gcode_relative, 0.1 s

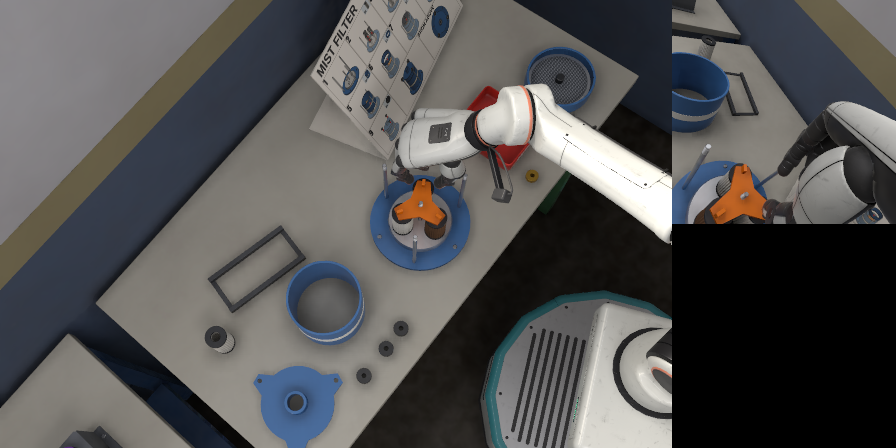R 574 -189 1064, 3 0 -100, 99 13 3, 19, tips 21 38 176, 22 95 178, 9 62 105, -14 57 93, -30 55 85. Camera 474 298 2308, 18 -27 -95, -95 -29 -9

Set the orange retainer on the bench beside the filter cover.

G91 G1 X0.3 Y0.0 Z-3.8 A0.0 B0.0 C0.0 S31.5
M100 (thumb) 0.0 -4.2 0.0
M100 (index) 0.0 4.1 0.4
